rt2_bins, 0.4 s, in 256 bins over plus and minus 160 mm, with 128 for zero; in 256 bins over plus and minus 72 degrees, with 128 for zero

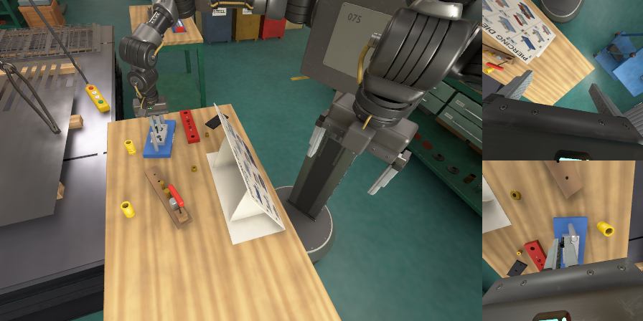R 519 -510 1009, 0 0 -100, 84 -55 0, 9. L 511 133 1317, 0 0 -100, 0 100 0, 110. Base. Camera 845 163 1635, -52 -40 -76, -67 74 6

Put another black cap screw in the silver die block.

0 99 94 124 128 128 118 255 128 128 128 128 128 128 0 128 128 128
